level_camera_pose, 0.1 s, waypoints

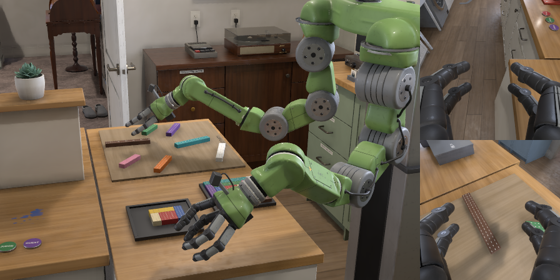R -257 656 1879, -79 58 20, 25 0 97, 103, tips 18 -59 147, 18 59 147, -18 59 147, -18 -59 147. L -42 603 993, -79 58 -22, -27 0 96, 58, tips 18 37 147, 18 -37 147, -18 -37 147, -18 38 147. Base. Camera 1641, 0 36 93, 100 0 0
R436664720421558520525500597103t500500500i500500500m500500500r500500500 L490651498421558478473500596058t500500500i500500500m500500500r500500500 B500500500

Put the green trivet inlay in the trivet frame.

R440667750424558531538500592103t500501500 Lm500501499r500501500 B500501500
